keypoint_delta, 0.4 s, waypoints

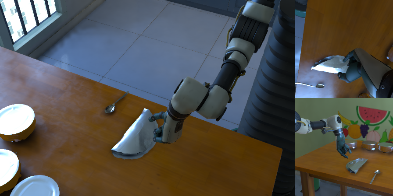R 37 789 642, -65 59 48, 32 78 -53, 24, tips 15 20 124, 15 74 125, 7 44 74, -10 40 66, -22 39 60. Camera 858, 1 71 70, 100 -2 0

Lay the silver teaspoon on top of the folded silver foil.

R474447505545555498558544478t500500500i500500500m500500500r500500500l500500500
